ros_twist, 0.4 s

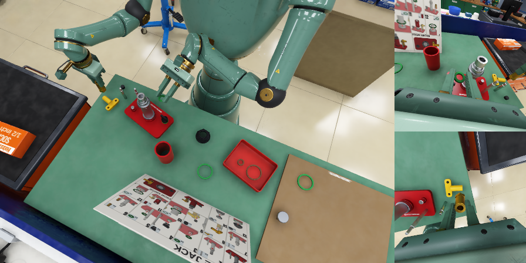R 479 -278 119, 0 0 -100, 14 -99 0, 23. L 400 -13 164, 88 -9 -47, -10 -99 0, 24. Base. Camera 660 321 853, -30 -21 -93, -58 81 1

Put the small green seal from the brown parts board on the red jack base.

right_twist: {linear: {x: 0.000, y: 0.000, z: 0.000}, angular: {x: 0.00, y: 0.00, z: 0.00}}
right_gripper: {position: 0.000}
left_twist: {linear: {x: 0.000, y: -0.193, z: 0.002}, angular: {x: 0.00, y: 0.00, z: -0.05}}
left_gripper: {position: 0.018}
cmd_vel: {linear: {x: 0.000, y: 0.000}, angular: {z: 0.000}}
